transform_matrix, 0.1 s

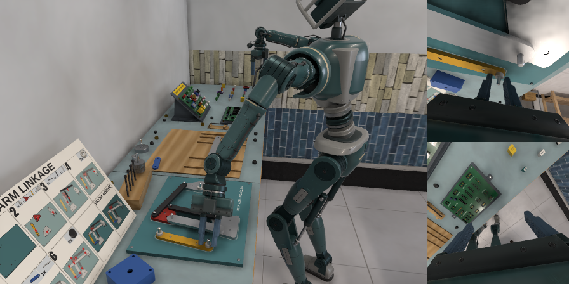R 537 -265 240, 0 0 -100, 0 -100 0, 110. L 7 802 38, -25 52 -82, -90 -44 0, 25. Base. Camera -450 1315 652, 58 -69 -42, -77 -64 -1
right matrix: 1.000 0.000 0.000 0.537 0.000 -1.000 0.000 -0.265 0.000 0.000 -1.000 0.240; gripper: 0.110
left matrix: 0.359 -0.898 -0.253 0.007 -0.734 -0.439 0.517 0.802 -0.576 0.000 -0.818 0.038; gripper: 0.025
base: 0.000 0.000 0.000

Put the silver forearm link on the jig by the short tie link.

right matrix: 1.000 0.000 0.000 0.537 0.000 -1.000 0.000 -0.266 0.000 0.000 -1.000 0.240
left matrix: 0.332 -0.913 -0.236 0.011 -0.751 -0.408 0.519 0.797 -0.570 0.005 -0.822 0.059
